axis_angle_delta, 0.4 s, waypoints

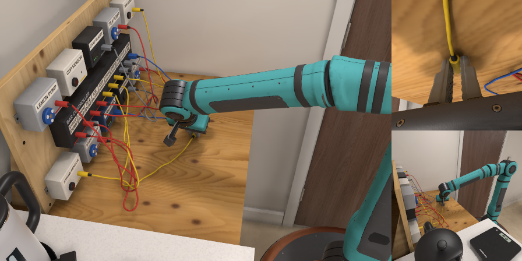R 413 -403 18, -25 -43 -87, 86 -51 0, 12. Camera 555 428 738, -13 -75 -65, -98 18 -1

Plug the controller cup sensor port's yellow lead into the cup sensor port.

position: 1.1 1.0 15.8; rotation: -0.01 0.01 1.00 16.9; gripper: 0.0
